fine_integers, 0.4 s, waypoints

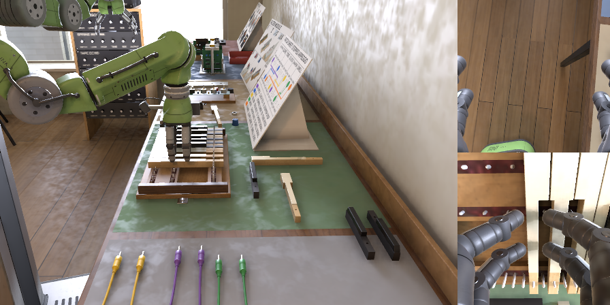R 390 -133 60, -1 0 -100, 24 97 0, 17, tips 19 -16 147, 18 16 146, -18 16 146, -18 -16 147. L 287 654 262, 9 52 -85, 99 -17 0, 126, tips 18 72 147, 18 -72 147, -18 -72 147, -18 72 147. Base. Camera 250 -1051 486, 25 87 -42, 96 -28 0
38966,-13335,5968,-3806,-31116,59,1668,1860,-1635,14675,1842,1634,14646,-1842,1622,14640,-1842,-1611,14661,28671,65432,26164,-20817,-17549,-5884,12610,1842,7189,14676,1842,-7182,14681,-1842,-7182,14681,-1842,7178,14683,0,0,0

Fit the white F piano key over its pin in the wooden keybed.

44328,-12837,12496,-3375,-31297,90,1700,1860,-1661,14684,1842,1603,14668,-1842,1637,14636,-1842,-1576,14629,36100,61645,25940,-21263,-18058,-5521,9521,1842,5683,14686,1842,-5240,14694,-1842,-5240,14694,-1842,5235,14695,2,-1,0
